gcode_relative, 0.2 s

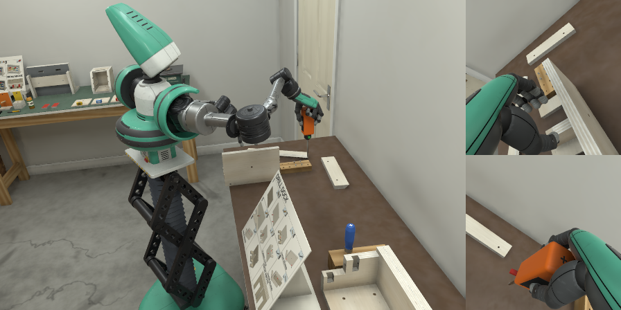R 469 -357 353, 1 0 -100, 86 -51 0, 36, tips 15 23 124, 23 73 125, 6 74 125, -10 43 56, -22 41 51. L 378 -79 190, 0 0 -100, -87 49 0, 47, tips 15 -16 124, 21 -78 126, 4 -78 125, -13 -78 121, -27 -80 109. Base. Camera -518 -1338 971, 47 74 -48, 82 -57 -8

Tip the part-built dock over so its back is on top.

T1 G91 G1 X0.0 Y0.0 Z0.0 A0.0 B0.0 C0.0 S21.5
T2 G91 G1 X-0.5 Y-2.4 Z-0.3 A0.4 B0.4 C-0.5 S47.7
